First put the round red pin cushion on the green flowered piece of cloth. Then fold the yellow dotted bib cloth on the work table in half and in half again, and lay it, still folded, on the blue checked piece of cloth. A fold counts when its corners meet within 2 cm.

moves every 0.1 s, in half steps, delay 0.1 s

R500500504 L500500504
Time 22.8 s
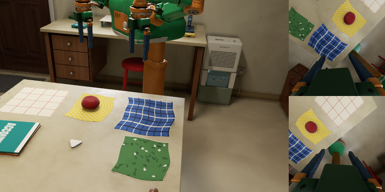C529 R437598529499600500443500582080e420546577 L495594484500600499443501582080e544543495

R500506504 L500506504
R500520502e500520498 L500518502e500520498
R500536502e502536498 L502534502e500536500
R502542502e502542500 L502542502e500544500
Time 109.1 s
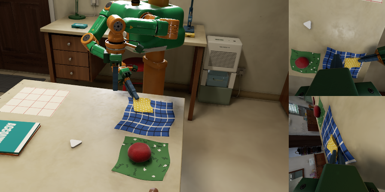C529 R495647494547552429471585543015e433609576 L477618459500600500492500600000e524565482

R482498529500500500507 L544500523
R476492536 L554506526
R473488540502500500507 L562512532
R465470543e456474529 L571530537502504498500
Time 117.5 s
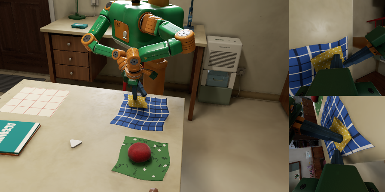C529 R504648505553556436464583543000e434610576 L494649500506594534517466592000e539577486

L492502505500490500500
L492502505500488500500
L492502505500488500500
L490502505500488500500
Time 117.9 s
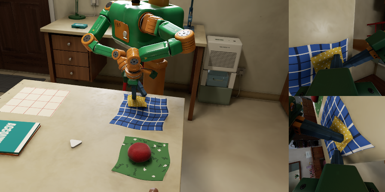C529 R504648505552556436463583543000e434610576 L493649500504594534509466594000e539577486

L490502505500488502500
L490502505500488502500
L490502505500490500500
L492502503500494500500
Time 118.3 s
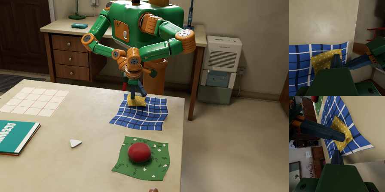C529 R504648505552557436463582543000e434610576 L491649501501594534502466594000e539577486

L496502502
hold
hold
L498494502
L500484500
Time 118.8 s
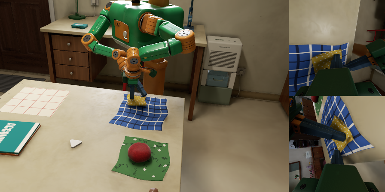C529 R504648505552557436463582543000e434610576 L491649501500594534501466594000e539577486

L502478496498500500500
L505476490494502500500
L511474481490502501500
L512474477488502501500
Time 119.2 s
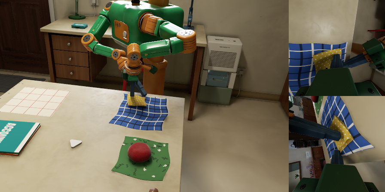C529 R504648505553556436464583543000e434610576 L492644499500595531501469595000e542577488

L509484485492502501500
hold
hold
L500500502
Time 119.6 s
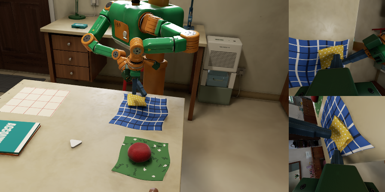C529 R504648505553556436463583543000e434610576 L493641496500597526502474597000e543578489

L502502502
L515512509496502500500
L527522516492502499500
L527524518492502501500
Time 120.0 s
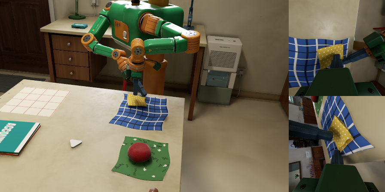C529 R504648505553557436464583543000e434610576 L496643498501597523503477597000e546579491

L523522514494502500500
L515520509
L504516504
L502512502
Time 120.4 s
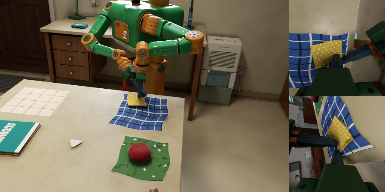C529 R504648505552557436463582543000e434610576 L499648500501598521504479598000e549580493

L500510502
L500508502
hold
hold
L502502500500502500500
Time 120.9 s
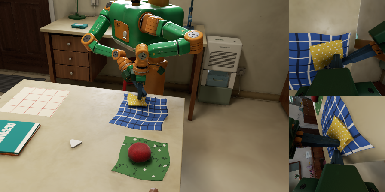C529 R504648505552556436463583543000e434610576 L499649500501598520504480598000e549579493

L504502498500506500500
L506502498500508500500
L508502497500508500500
L508502495500506500500
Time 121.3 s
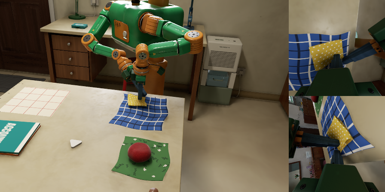C529 R504648505553556436464583543000e434610576 L500649499501598521509479597000e549580493

L506502496500506500500
hold
hold
L502496500
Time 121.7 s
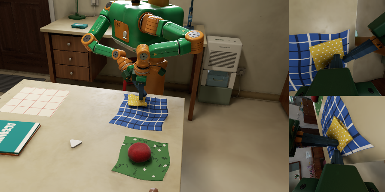C529 R504648505553556436464583543000e434610576 L501649499502598521512479597000e549580493

L502490500
L500486500
L496484500
L488480495500496500500
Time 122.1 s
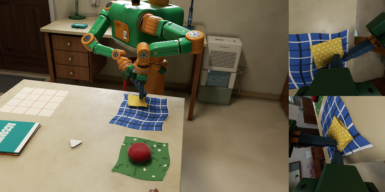C529 R504648505552557436463582543000e434610576 L501646498502598521512479597000e550580494

L479478487500494500500
L475478484500492500500
L477480484500492500500
L485488491
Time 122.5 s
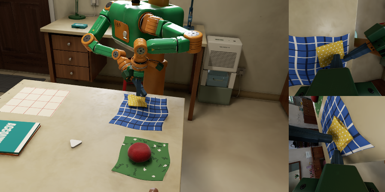C529 R504648505552556436463583543000e434610576 L497642495501598521507479598000e546578490

L496496498500498500500
hold
L500500502
R498506502
R498496502
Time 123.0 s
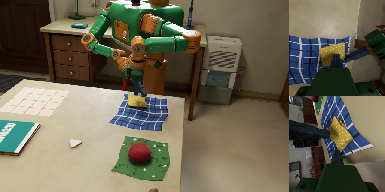C529 R504648505553557436464583543000e434610576 L495640495501598521505479598000e545578490

R498486504e491484491
R487472511e478478498
R469462520500500500510
R454454529500500500507
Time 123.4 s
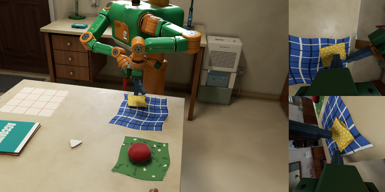C529 R502644506552557437463582544000e429606577 L495641494501598521505479598000e545578490

R440454536500502500526
R425460539500510500500
R413466542500518500540
R407468543500522500526
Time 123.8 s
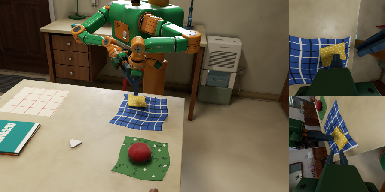C529 R486634514549557434466582546039e416600588 L495641494501598521505479598000e545578490

R405468543500522500533
R405470543500522500500
R413472540500520500500
R446482524500512500500
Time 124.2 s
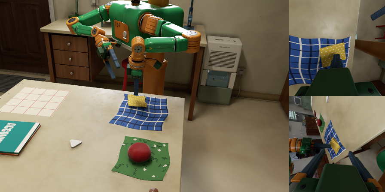C529 R465627523537557427474582551080e409593607 L495641494501598521505479598000e545578490

R482494507
R498500500500502502500
hold
hold
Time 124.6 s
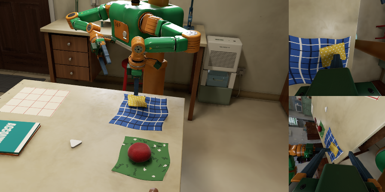C529 R461626525534557426476582552080e408592609 L495641494501598521505479598000e545578490

hold
hold
R498500504
hold
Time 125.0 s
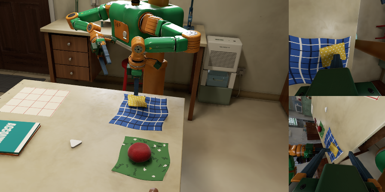C529 R461625525534557425476582552080e408592609 L495641494501598521505479598000e545578490

R500502502
hold
R500500502
hold
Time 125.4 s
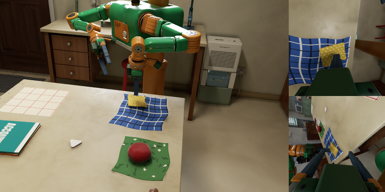C529 R460626525534557425476582552080e408592609 L495641494501598521505479598000e545578490

L511500483496496500500
L530500446490490501500
L543502421486484501500e526520524
L548502414482482499500e524518522
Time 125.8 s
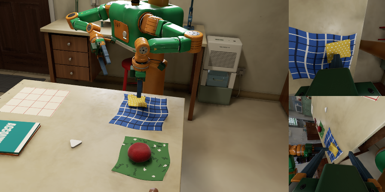C529 R460626525534557425476582552080e408592609 L501641484499599516499484599000e549580494

L546506417482482497500
L543512423484484497500
L535520431484486499500
L532530442486490497500
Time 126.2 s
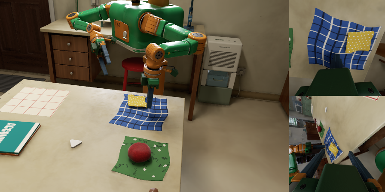C529 R460626525534557425476582552080e408592610 L511643467499600505486495599000e552581496

L523532458490492497500
L512526477492496499500
L505518492
L502514500
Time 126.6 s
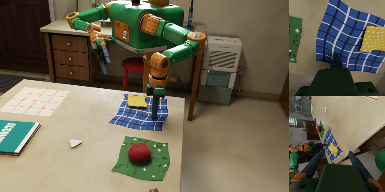C529 R460626525534557425476582552080e408591610 L514649461500600501483499599000e551581495

L500510502
hold
hold
hold
L504504498
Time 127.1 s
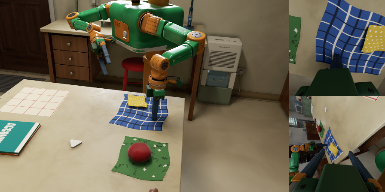C529 R460626525534557425476582552080e408592609 L514650461500600500483500599000e551581495

L505502492
L509502487
L511502485
L511502485
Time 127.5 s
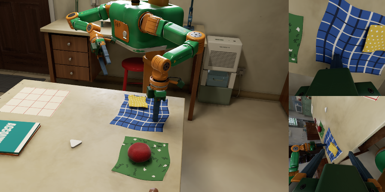C529 R460626525534557425476582552080e408592609 L516650458500600500484500599000e551580495

L511502483
L511502481
L511502483
L513502483
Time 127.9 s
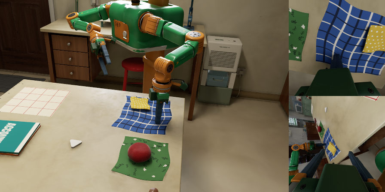C529 R460626525534557425476582552080e408592609 L518650455500600500484500599000e549580494

L513502483
L507502489
hold
hold
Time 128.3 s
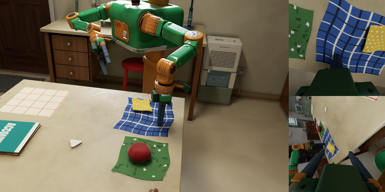C529 R460626525534557425476582552080e408592609 L519650452500600500484500599000e548579493

hold
L502492502
L502480504500500502510
L497468508500502500500e507508508
L489458517500504500522
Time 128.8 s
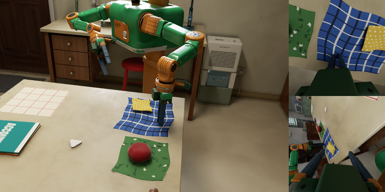C529 R460626525534557426476582552080e408592610 L519646452500600500484500599010e550580494

L480448527500508500500
L474440536500514500525
L475444538500514500500
L477452538502514500527
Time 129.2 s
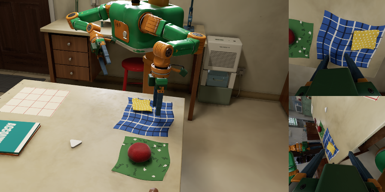C529 R460626525534557425476582552080e408592610 L514634459500600499492501600055e551580495

L477456538502514500500
L478460536502514500500
L488476523
L495492510
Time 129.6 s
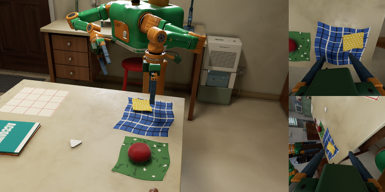C529 R460626525534557425476582552080e408592610 L509626465500600499500501600080e550580494

hold
hold
hold
hold
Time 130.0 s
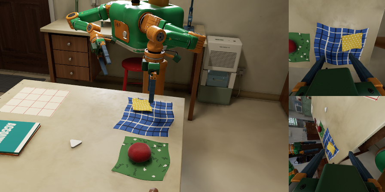C529 R460626525534557425476582552080e408592610 L509626465500600500500500600080e550579494

hold
hold
hold
hold
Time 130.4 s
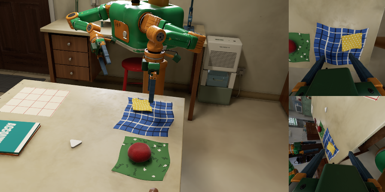C529 R460626525534557425476582552080e408592610 L509626465500600500500500600080e550579494

hold
hold
hold
hold
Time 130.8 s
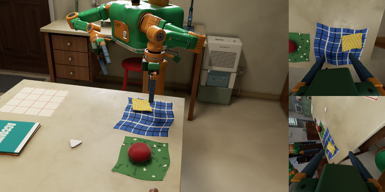C529 R460626525534557425476582552080e408592610 L509626465500600500500500600080e550579494

done
